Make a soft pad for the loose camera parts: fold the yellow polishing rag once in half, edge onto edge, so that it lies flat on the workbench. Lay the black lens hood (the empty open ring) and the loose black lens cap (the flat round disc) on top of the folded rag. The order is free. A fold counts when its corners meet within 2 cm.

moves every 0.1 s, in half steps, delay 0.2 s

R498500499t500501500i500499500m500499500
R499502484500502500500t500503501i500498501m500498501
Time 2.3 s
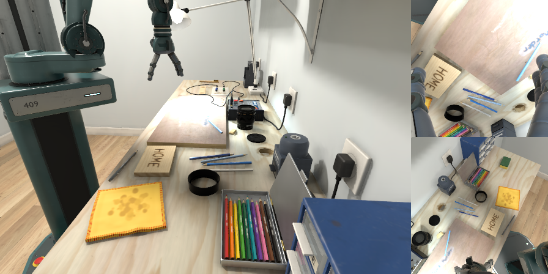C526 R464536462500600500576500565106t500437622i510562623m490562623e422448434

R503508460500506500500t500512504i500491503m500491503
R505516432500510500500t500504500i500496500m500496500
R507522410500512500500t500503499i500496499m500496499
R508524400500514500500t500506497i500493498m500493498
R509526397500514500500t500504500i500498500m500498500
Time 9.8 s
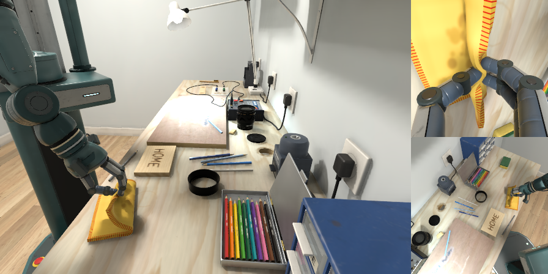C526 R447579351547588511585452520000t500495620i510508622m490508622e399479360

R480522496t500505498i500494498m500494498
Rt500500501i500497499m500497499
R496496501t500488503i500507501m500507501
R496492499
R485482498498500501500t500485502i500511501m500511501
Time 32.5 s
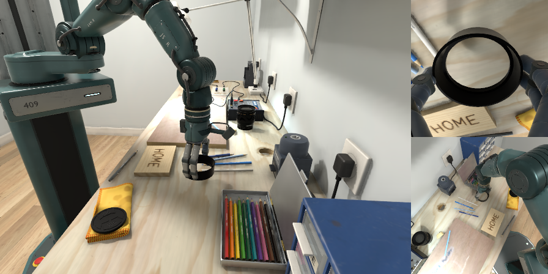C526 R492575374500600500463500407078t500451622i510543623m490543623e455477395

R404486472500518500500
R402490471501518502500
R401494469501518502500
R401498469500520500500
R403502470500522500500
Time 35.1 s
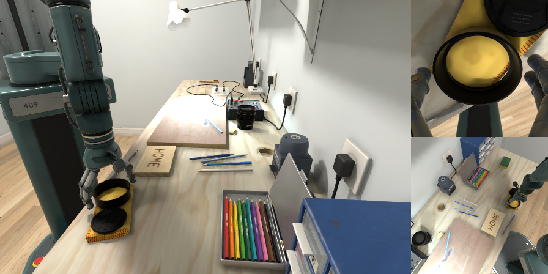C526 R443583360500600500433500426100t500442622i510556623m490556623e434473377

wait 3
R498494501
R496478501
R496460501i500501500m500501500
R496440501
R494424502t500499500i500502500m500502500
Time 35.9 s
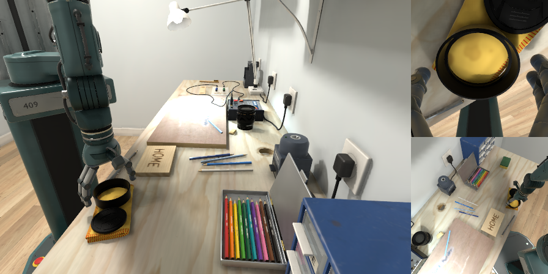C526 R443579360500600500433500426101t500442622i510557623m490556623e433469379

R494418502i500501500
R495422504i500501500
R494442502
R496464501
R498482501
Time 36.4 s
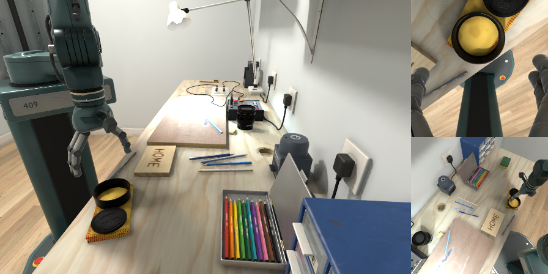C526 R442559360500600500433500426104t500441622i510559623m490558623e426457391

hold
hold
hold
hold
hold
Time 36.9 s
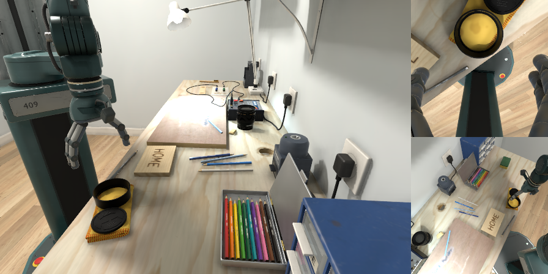C526 R442557360500600500433500426104t500441622i510559623m490558623e426456393

hold
hold
hold
hold
hold
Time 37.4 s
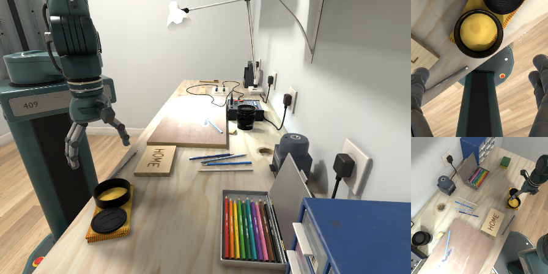C526 R442557360500600500433500426104t500441622i510559623m490558623e426456393

done
